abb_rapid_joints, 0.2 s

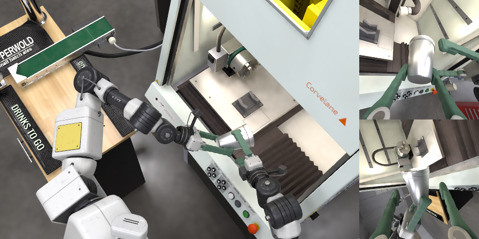R joints 110 17 -53 96 -67 -5 2, 604 98 418, 26 82 -52, -17 -49 -86, 114. L joints 125 54 -76 133 -57 -20 -14, 580 138 387, 69 -54 -49, -27 -81 51, 60. Torso joints 494. Camera 153 -231 1776, 23 36 -90, 81 -58 -2
T_ROB_R: MoveAbsJ [109.7,17.3,-53.1,95.5,-67.0,-4.6,2.5], vmax, fine, tool0;
T_ROB_R: g_MoveTo 113.9;
T_ROB_L: MoveAbsJ [125.3,54.0,-76.0,133.1,-57.1,-20.3,-14.0], vmax, fine, tool0;
T_ROB_L: g_MoveTo 59.8;
Set_torso [494.1];

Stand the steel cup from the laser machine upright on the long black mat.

T_ROB_R: MoveAbsJ [108.9,14.4,-54.8,92.7,-65.0,-6.8,0.9], vmax, fine, tool0;
T_ROB_R: g_MoveTo 73.9;
T_ROB_L: MoveAbsJ [125.4,53.9,-76.0,133.3,-57.1,-20.4,-13.9], vmax, fine, tool0;
T_ROB_L: g_MoveTo 50.4;
